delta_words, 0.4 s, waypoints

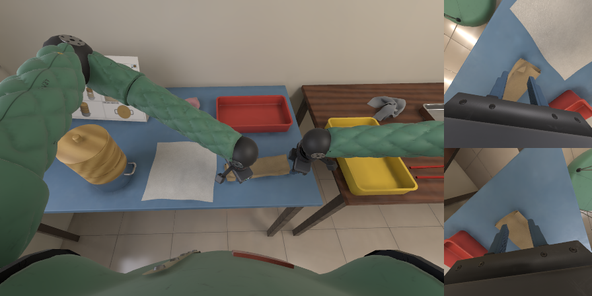R 279 672 378, 0 98 18, -32 17 -93, 41. L 48 670 345, -5 98 19, -50 -19 85, 41. Base. Head 0 55. Camera 753, 0 82 57, 100 0 0

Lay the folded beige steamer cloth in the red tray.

R left 1 down 7 away 19 tipnear 4 cw 21 tipleft 3 L left 5 down 7 away 15 tipnear 3 ccw 20 tipright 4 B500500500
